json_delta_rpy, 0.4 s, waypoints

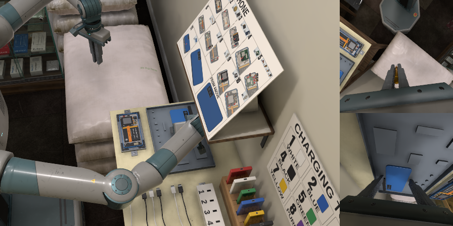R 770 -24 20, 1 57 -82, -100 2 0, 92. L 471 292 143, 0 0 -100, -71 71 -1, 10. Base. Camera 474 -846 1219, 17 59 -79, 98 -21 5

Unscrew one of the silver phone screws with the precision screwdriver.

{"right": {"position": {"x": -2.4, "y": -1.5, "z": 2.0}, "rotation": {"roll": -0.1, "pitch": 0.0, "yaw": 0.2}, "grip": 0.73}, "left": {"position": {"x": 1.5, "y": -2.4, "z": 0.0}, "grip": 0.00}, "base": {"forward": -0.3, "left": 0.0, "turn_left": 0.0}}
